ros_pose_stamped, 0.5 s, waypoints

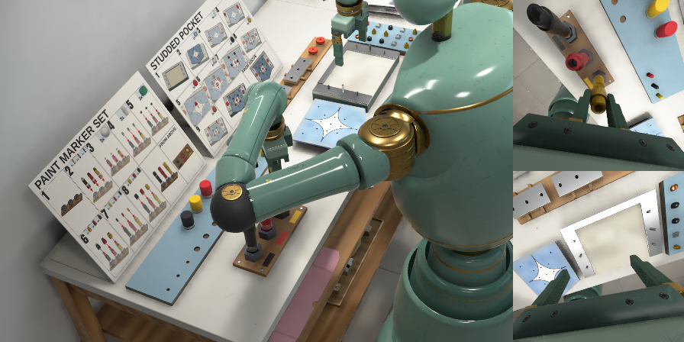R 466 -242 143, 0 0 -100, 0 -100 0, 110. L 374 243 148, -1 0 -100, 78 -63 -1, 28. Base. Camera -441 1212 1379, 48 -54 -69, -81 -58 -11
right_pose: {position: {x: 0.4656, y: -0.2422, z: 0.1435}, orientation: {x: 1.000, y: 0.001, z: 0.000, w: 0.001}}
right_gripper: {position: 0.1100}
left_pose: {position: {x: 0.3744, y: 0.2434, z: 0.1481}, orientation: {x: -0.902, y: -0.433, z: 0.002, w: 0.003}}
left_gripper: {position: 0.0276}
base: {forward: 0.0000, left: 0.0000, turn_left: 0.000}

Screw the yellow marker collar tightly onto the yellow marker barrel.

right_pose: {position: {x: 0.4657, y: -0.2422, z: 0.1434}, orientation: {x: 1.000, y: 0.001, z: 0.000, w: 0.001}}
left_pose: {position: {x: 0.3748, y: 0.2428, z: 0.1420}, orientation: {x: -0.902, y: -0.433, z: 0.002, w: 0.003}}
left_gripper: {position: 0.0231}
base: {forward: 0.0001, left: 0.0001, turn_left: 0.000}
